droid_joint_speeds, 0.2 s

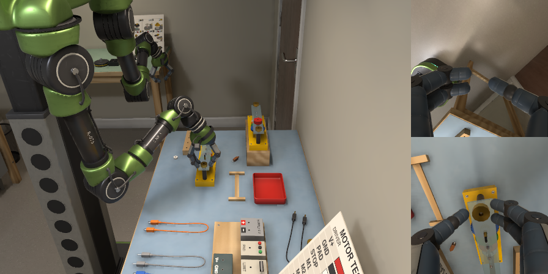R joints -52 1 116 -32 -91 -132, 376 66 99, -1 0 -100, -100 7 1, 30, tips 0 -24 145, 12 24 147, -12 24 146. L joints 95 22 94 35 -95 127, 100 759 142, 0 0 -100, 85 53 0, 22, tips 0 20 130, 12 -19 130, -12 -19 131. Torso joints 596. Base. Camera 499 -1005 851, -9 85 -51, 100 7 -5

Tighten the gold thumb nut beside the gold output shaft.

[0.08, -0.07, 0.08, 0.34, 0.31, -0.61, 0.75, 0.000, 0.000, 0.000, 0.000, 0.000, 0.000, 0.000, 0.000, 0.000, 0.00, 0.00, 0.00, 0.00, 0.00, 0.00, 0.82, 0.000, 0.000, 0.000, 0.000, 0.000, 0.000, 0.000, 0.000, 0.000, 0.000, 0.000, 0.000, 0.00]
